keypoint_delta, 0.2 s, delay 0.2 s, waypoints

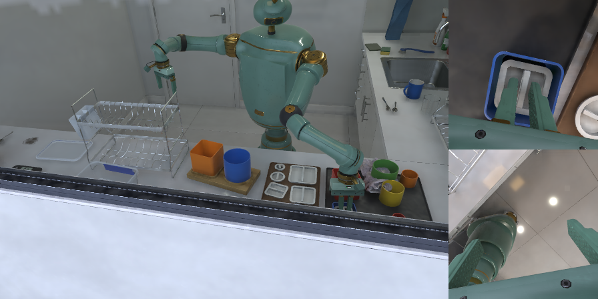R -347 733 1620, 0 100 0, -71 0 70, 110. L 373 926 888, -3 96 -27, -100 0 9, 16. Base. Camera 994, -4 57 82, 100 7 0

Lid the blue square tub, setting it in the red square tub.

R500500500 L498477501502500498502500499 B500500500
